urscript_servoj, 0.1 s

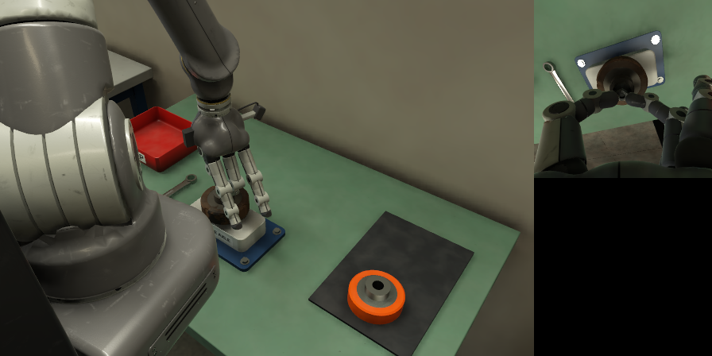R joints -43 37 -30 132 45 27 83, 433 102 129, 0 0 -100, -50 -87 0, 10, tips 0 -19 158, 30 113 166, 0 14 159, -30 109 169. Torso joints 936. Base. Camera -142 -325 727, 67 38 -63, 48 -88 -2
servoj([-0.7572, 0.6529, -0.5291, 2.2985, 0.7808, 0.4641, 1.4411])
rq_move(239)
set_thumb([0.000, -0.019, 0.158])
set_index([0.030, 0.113, 0.166])
set_middle([0.000, 0.014, 0.159])
set_ring([-0.030, 0.109, 0.169])
set_torso([0.936])
set_base([0.000, 0.000, 0.0000])

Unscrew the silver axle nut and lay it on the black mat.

servoj([-0.6532, 0.6214, -0.4128, 2.3024, 0.6545, 0.4007, 1.1165])
rq_move(255)
set_thumb([0.000, -0.014, 0.156])
set_index([0.030, 0.105, 0.171])
set_middle([0.000, 0.007, 0.156])
set_ring([-0.030, 0.108, 0.169])
